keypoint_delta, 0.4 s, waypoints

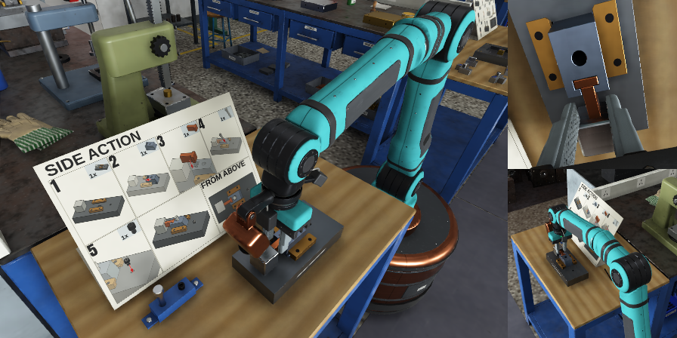R 57 515 400, 0 100 0, 71 0 -71, 28. Base. Camera 603, 2 64 77, 100 -3 0

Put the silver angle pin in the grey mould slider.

R445461471496501506504501497
